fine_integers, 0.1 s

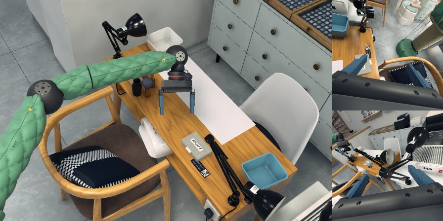R 784 -233 304, 70 61 -38, 61 -78 -12, 110. L 906 416 253, -37 -62 -69, -91 39 13, 109. Camera 356 -244 1373, 37 49 -79, 83 -56 4
78442,-23253,30381,-21853,-6567,-13990,11000,90641,41644,25313,13591,-19468,4166,10904

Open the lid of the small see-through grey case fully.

78428,-23253,30347,-21853,-6568,-13992,11000,92156,40179,20539,15280,-20046,4923,10604
